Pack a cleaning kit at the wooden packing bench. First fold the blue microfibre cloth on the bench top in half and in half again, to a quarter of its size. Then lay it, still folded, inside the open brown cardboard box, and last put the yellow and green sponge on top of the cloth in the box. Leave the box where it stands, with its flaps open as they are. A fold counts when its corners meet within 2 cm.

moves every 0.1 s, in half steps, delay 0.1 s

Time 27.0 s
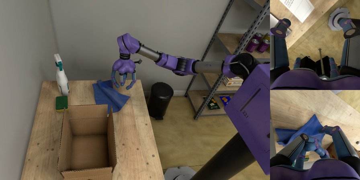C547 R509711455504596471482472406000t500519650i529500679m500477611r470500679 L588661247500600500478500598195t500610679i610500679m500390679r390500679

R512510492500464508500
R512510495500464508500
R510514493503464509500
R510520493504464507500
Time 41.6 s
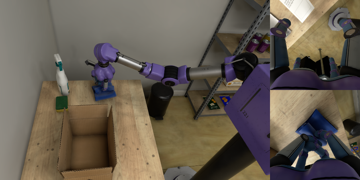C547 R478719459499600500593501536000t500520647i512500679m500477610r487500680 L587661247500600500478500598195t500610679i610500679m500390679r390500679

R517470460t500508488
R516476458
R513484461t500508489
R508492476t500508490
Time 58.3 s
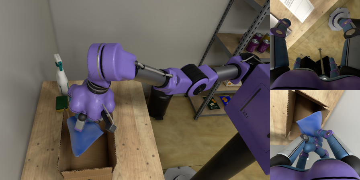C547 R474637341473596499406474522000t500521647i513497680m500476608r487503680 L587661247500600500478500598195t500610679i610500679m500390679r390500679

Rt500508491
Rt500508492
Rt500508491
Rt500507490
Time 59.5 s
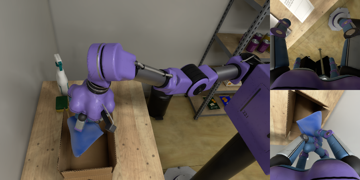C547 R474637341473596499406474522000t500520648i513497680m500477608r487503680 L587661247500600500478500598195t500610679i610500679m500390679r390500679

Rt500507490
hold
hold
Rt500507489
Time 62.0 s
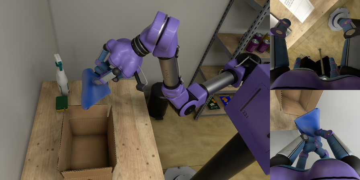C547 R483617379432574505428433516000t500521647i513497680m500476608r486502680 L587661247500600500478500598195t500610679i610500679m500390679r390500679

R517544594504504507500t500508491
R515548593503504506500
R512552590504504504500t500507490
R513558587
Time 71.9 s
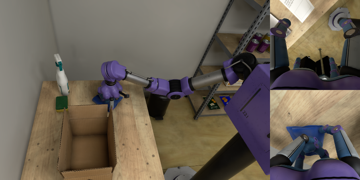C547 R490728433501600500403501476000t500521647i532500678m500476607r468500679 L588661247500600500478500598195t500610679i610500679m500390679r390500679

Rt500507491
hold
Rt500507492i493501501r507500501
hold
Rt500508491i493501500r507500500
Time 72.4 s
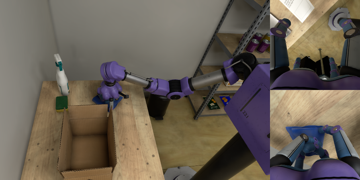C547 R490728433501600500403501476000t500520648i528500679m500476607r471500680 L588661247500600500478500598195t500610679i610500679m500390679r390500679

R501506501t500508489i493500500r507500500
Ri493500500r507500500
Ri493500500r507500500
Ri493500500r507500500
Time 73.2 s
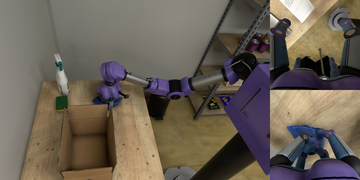C547 R490728434501600500403501476000t500520647i516500680m500476607r483500680 L588661247500600500478500598195t500610679i610500679m500390679r390500679

Rt500507490r511500496
Ri490500496m500498504r511500496
hold
R501498501499500501500t500507489r510500495
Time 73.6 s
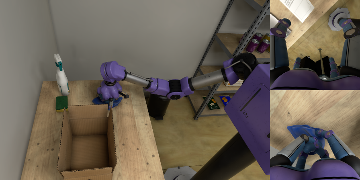C547 R490728434501600500403501476000t500521646i514500680m500476607r485500681 L588661247500600500478500598195t500610679i610500679m500390679r390500679

R503474503497500508500t500507490
R504444507497500517500t500507491
R501418513494500522500
R498408518494500522500t500507492
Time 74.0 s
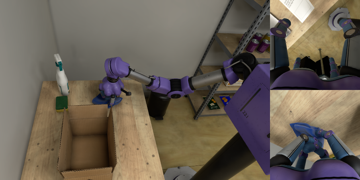C547 R490718435490599498403490476000t500521646i514500680m500476606r485500680 L588661247500600500478500598195t500610679i610500679m500390679r390500679

R495402524494500520500
R493402525494500520500t500507489
R493404525495500518500t500507489
R495420521495500515500
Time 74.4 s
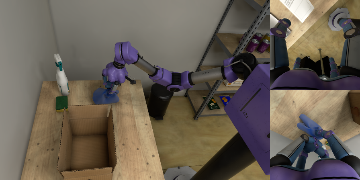C547 R489697440475597494406475477000t500521645i514500680m500476607r486500680 L588661247500600500478500598195t500610679i610500679m500390679r390500679

R495454513t500507490
Rt500507491
R499500499500500500500
Rt500507492
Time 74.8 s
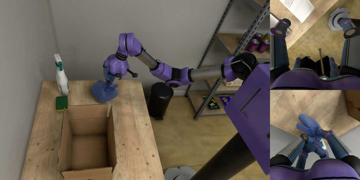C547 R488691441472596493407471477000t500521646i514500680m500476606r486500680 L587661247500600500478500598195t500610679i610500679m500390679r390500679

Rt500507492
hold
R498500504t500507489
R492496535502500496500
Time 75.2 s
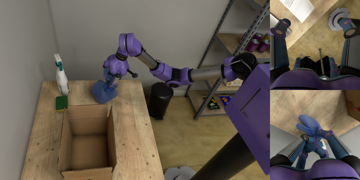C547 R488691441472596493407471477000t500521646i514500680m500476607r486500680 L588661247500600500478500598195t500610679i610500679m500390679r390500679

R481494573502500490500
R476500594502500487500
R477512593505500487500t500507491
R483528570505500487500
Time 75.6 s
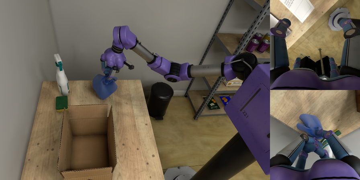C547 R484692459480598495405479477000t500521645i514500680m500476606r486500680 L587661247500600500478500598195t500610679i610500679m500390679r390500679

R490542542503500489500t500507492
R499542501504500493500t500507492
R507536463503500497500
R512530445501500499500t500507489
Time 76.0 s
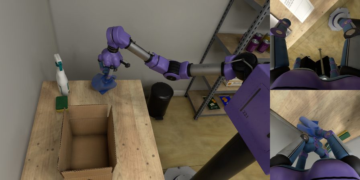C547 R483700461486599496404486476000t500521646i514500680m500476607r486500680 L587661247500600500478500598195t500610679i610500679m500390679r390500679

R512530445
R512532445500500497500
R512532445500500497500
R512534448500500497500t500507491
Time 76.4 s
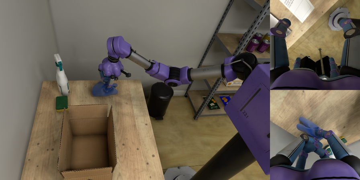C547 R486706449488599497404487477000t500521644i514500680m500476606r486500680 L587661247500600500478500598195t500610679i610500679m500390679r390500679

R510538452502500496500t500507491
R509540454502500496500t500507492
R509542456500500494500t500507492
R508540459502500493500
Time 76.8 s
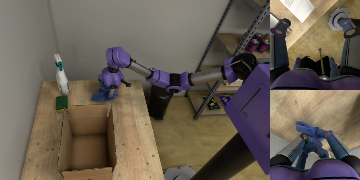C547 R488715439491600497403490476000t500521646i514500680m500476607r486500680 L587661247500600500478500598195t500610679i610500679m500390679r390500679

R507538461502500493500t500507489
R507536461503500494500
R507532466503500494500
R505520479
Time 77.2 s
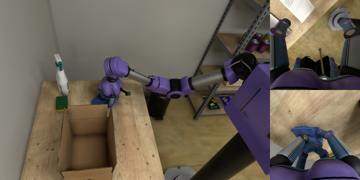C547 R490723431495600499403495476000t500521644i514500680m500476606r486500680 L588661247500600500478500598195t500610679i610500679m500390679r390500679

R502508490t500507491
Rt500507492
R500500500t500507492
Rt500507492
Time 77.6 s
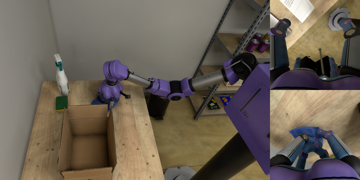C547 R490724430496600500403496476000t500521646i514500680m500476606r486500680 L587661247500600500478500598195t500610679i610500679m500390679r390500679

Ri507500501r493500501
Rt500507489
Rt500507490i507500501r493500501
Rt500507489i507500500r493500500
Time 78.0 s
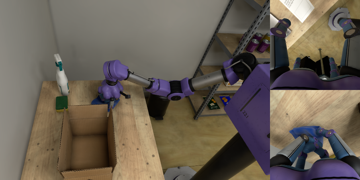C547 R490724430496600499403496476000t500521644i520500681m500476606r480500681 L587661247500600500478500598195t500610679i610500679m500390679r390500679

Rt500507490i507500500r493500500
Rt500507491i507500500r493500500
Ri507500500r493500500
Rt500507492i506500499r495500499
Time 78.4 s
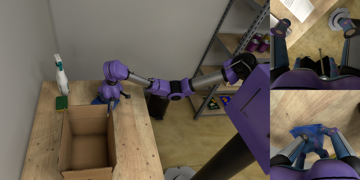C547 R490724430496600499403496476000t500521645i527500681m500476606r472500681 L587661247500600500478500598195t500610679i610500679m500390679r390500679

Rt500507492i503500498r498500498
Rt500507492i501500498
Rt500507493
hold
hold
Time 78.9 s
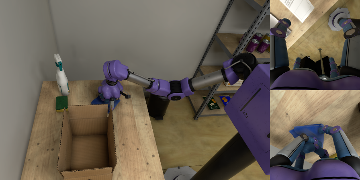C547 R490724430496600499403496476000t500520648i530500679m500476606r470500679 L587661247500600500478500598195t500610679i610500679m500390679r390500679

R511474500498510513500t500508489
R524452499498520524500
R534448498496526525500
R535458497498530521500
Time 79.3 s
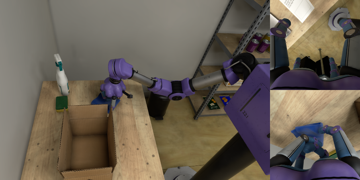C547 R493717430484599499402484486000t500521647i530500679m500476606r470500679 L588661247500600500478500598195t500610679i610500679m500390679r390500679

R538464500498532518500t500507491
R540468501499534517500t500507491
R538476503498534515500t500507492
R535484503498534515500
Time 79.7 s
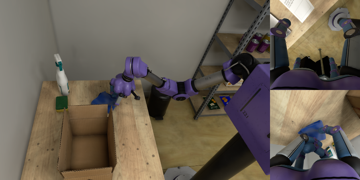C547 R501709430470595504405470509000t500521648i530500679m500476606r470500679 L588661247500600500478500598195t500610679i610500679m500390679r390500679

R534488504500536514500
R531490504500534511500t500508489
R518494502500520508500
hold
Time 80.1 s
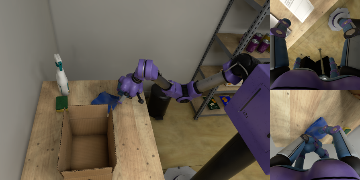C547 R507706431462592511414461532000t500521647i530500679m500476606r470500679 L587661247500600500478500598195t500610679i610500679m500390679r390500679

hold
Rt500507491
R496504501500502497500t500507491
R471516513498508489500t500507492
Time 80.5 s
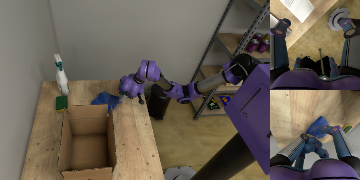C547 R507706431462592512414460532000t500521648i530500679m500476606r470500679 L588661247500600500478500598195t500610679i610500679m500390679r390500679

R445530524496516481500
R438540528494518479500
R450544525491516478500t500507489
R461548520491514478500
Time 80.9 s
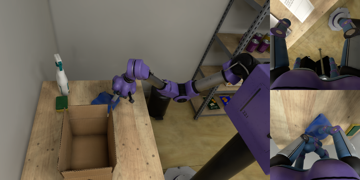C547 R498713436476596512414474543000t500521648i530500679m500476606r470500679 L588661247500600500478500598195t500610679i610500679m500390679r390500679

R470550517488512478500
R481548512488508478500t500507491
R490542510487502480500
R494536503488500481500t500507492
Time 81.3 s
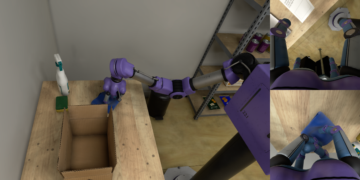C547 R493724439494600504414492551000t500521647i530500679m500476606r470500679 L587661247500600500478500598195t500610679i610500679m500390679r390500679

R497528503491500484500t500507492
R499516501495500491500t500507492
hold
Rt500507490
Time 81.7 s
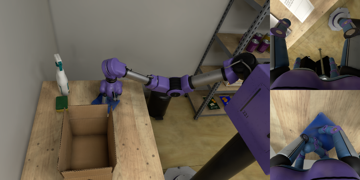C547 R492728439503600498414504551000t500521648i529500678m500476606r470500679 L588661247500600500478500598195t500610679i610500679m500390679r390500679

Rt500507489
Ri493500500r507500500
Rt500507491
Ri493500500r507500500
Rt500507492i493500500r507500500
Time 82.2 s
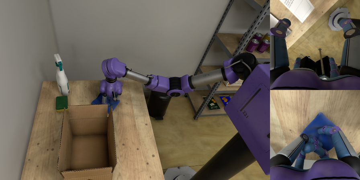C547 R492728439503600498414503551000t500521647i525500678m500476606r475500679 L588661247500600500478500598195t500610679i610500679m500390679r390500679

Rt500507493i493500500r507500500
Rt500507492i493500500r507500500
Ri493500500r507500500
Rt500508489i493500499r508500499
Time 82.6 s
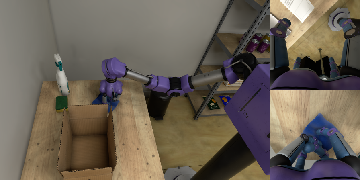C547 R492728439503600498414503551000t500521648i519500679m500476606r481500680 L588661247500600500478500598195t500610679i610500679m500390679r390500679

Ri492500498r509500497
Rt500507490i490500497r511500496
Ri489500496r511500495
Rt500507491i489501495
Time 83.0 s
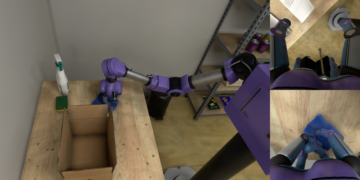C547 R492728439503600498414503551000t500521647i516499681m500476606r486500680 L588661247500600500478500598195t500610679i610500679m500390679r390500679

hold
R501504501t500507490
R503488500504500507500
R502468496509500516500
R499452493512502522500t500507490
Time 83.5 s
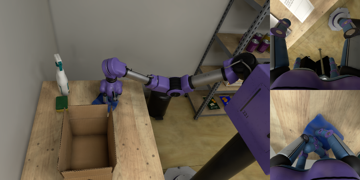C547 R492726439499600500414499551000t500521645i515499680m500476606r486500680 L587661247500600500478500598195t500610679i610500679m500390679r390500679

R496444490512502522500
R493444484513502520500t500507491m500499505
R489444480513504520500t500507492
R489460485508504514500t500507493
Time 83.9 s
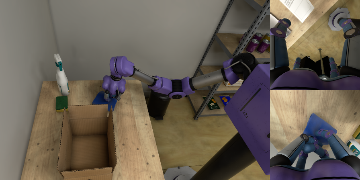C547 R491715436484598509416481551000t500521646i514500680m500476605r486501680 L588661247500600500478500598195t500610679i610500679m500390679r390500679

R495484494t500507492
Rt500507490
Rt500506491
Rt500506490
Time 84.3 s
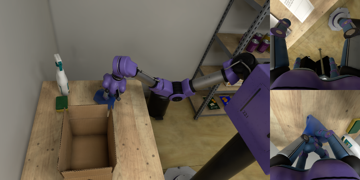C547 R489711435479597512418476552000t500521645i514500680m500476606r486501680 L587661247500600500478500598195t500610679i610500679m500390679r390500679

Rt500507490
Rt500507491
hold
Rt500507492
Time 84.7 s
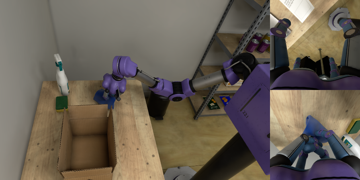C547 R489711435479597512418476552000t500521646i514500680m500476605r486501680 L587661247500600500478500598195t500610679i610500679m500390679r390500679

Rt500507492
hold
Rt500507490
hold
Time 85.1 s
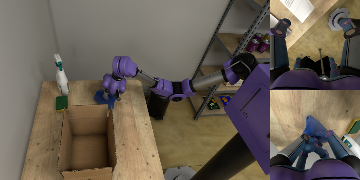C547 R489711435479597512418476552000t500521646i514500680m500477606r486501680 L587661247500600500478500598195t500610679i610500679m500390679r390500679

hold
Rt500507490
R499496499t500507491
R482470492504510504500
R462438483508522512500t500507492m500499505
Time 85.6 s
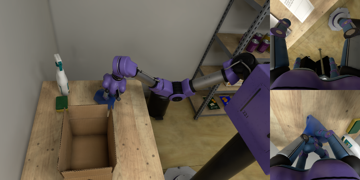C547 R489710435479597512418476552000t500521646i514500680m500476605r486501680 L587661247500600500478500598195t500610679i610500679m500390679r390500679

R448420480509530513500t500507492
R444418484510534510500
R441418487508534506500t500507490
R440420488505534506500t500506491i491501496
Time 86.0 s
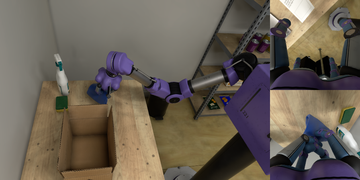C547 R478694432477594523434467567000t500521646i514499680m500477606r486501680 L587661247500600500478500598195t500610679i610500679m500390679r390500679

R438422489505536506500t500506491
R438426492504536504500t500507490
R442432494503534503500t500507491
R449440495503530503500
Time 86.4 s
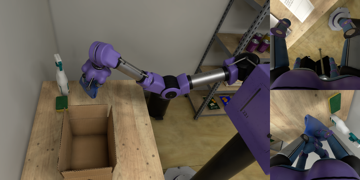C547 R465679431482593531453464581000t500522645i513498680m500476605r486502680 L587661247500600500478500598195t500610679i610500679m500390679r390500679

R466458496503520503500t500507492
Rt500507492
R497498500500502503500
Rt500506491
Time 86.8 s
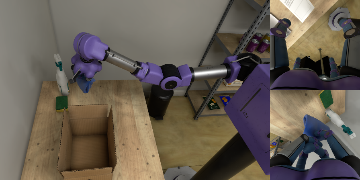C547 R459672430486593534464463585000t500521646i513498680m500477606r486502680 L588661247500600500478500598195t500610679i610500679m500390679r390500679

hold
R500500500t500506491
R507504507504500502500t500507490
R527516526513500505500t500507491
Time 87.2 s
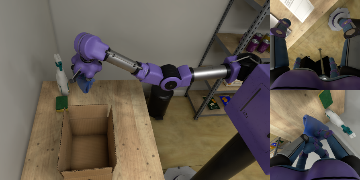C547 R459672430485593534464463586000t500521645i513498680m500476605r486502680 L587661247500600500478500598195t500610679i610500679m500390679r390500679

R547528544518500508500
R560536556521500508500t500507492
R569540559521500508500t500507492
R573544558520500506500
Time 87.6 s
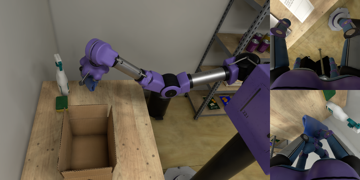C547 R469677440480587545466450580000t500521646i513498680m500476605r486502680 L587661247500600500478500598195t500610679i610500679m500390679r390500679

R573544558518502505500t500506491
R575544554517502503500
R576544552514502503500t500506491
R578544548514502503500t500507490
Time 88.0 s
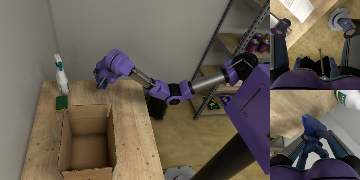C547 R485686451475579555469439573000t500521645i513498680m500476605r486502680 L587661247500600500478500598195t500610679i610500679m500390679r390500679

R578546545513502502500t500507491
R578550539510502502500
R575554534507502502500t500507492
R564560522501502499500t500507492
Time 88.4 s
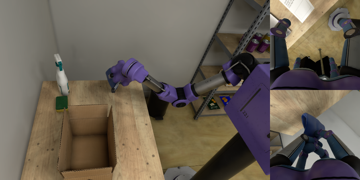C547 R502696460472574561471433568000t500521646i513498680m500476605r486502680 L587661247500600500478500598195t500610679i610500679m500390679r390500679

R548562510496502496500
R524562494490502493500t500506490
R506562483486502491500t500506491
R494560479482502492500t500506491
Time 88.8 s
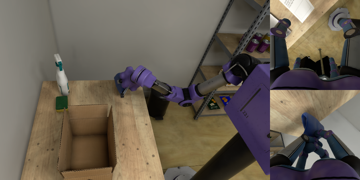C547 R510709461475577559470436571000t500522645i513498680m500477606r486502680 L588661247500600500478500598195t500610679i610500679m500390679r390500679

R491558478482500492500t500507491
R491554481481500491500
R489550483478500491500t500507491
R489544488479500492500t500507492
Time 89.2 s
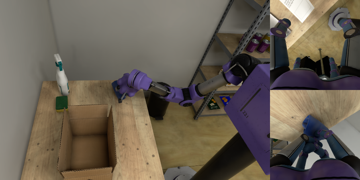C547 R508721457480585548467448579000t500522646i513498680m500476605r486502680 L587661247500600500478500598195t500610679i610500679m500390679r390500679

R492538494480500494500t500507493
R496522498487500495500t500507492
R499510499t500506490
Rt500506491
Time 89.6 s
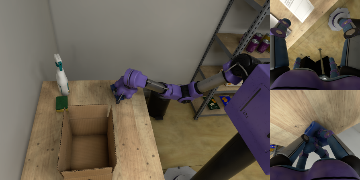C547 R507727455484591539465458584000t500522647i513500680m500477606r487504679 L588661247500600500478500598195t500610679i610500679m500390679r390500679

Rt500506491
Rt500507490
Rt500507491
Ri507500501r493496501
Rt500506492
Rt500507493i507500501r493496501
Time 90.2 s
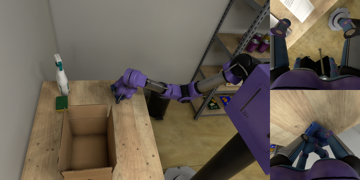C547 R507727455484591539465458584000t500521646i515500680m500476605r486504679 L588661247500600500478500598195t500610679i610500679m500390679r390500679

R501506501t500507492i507500500r493496500
Rt500507490i507500500r493496500
Rt500506491i507500500
Rt500506491i507500500r492496501
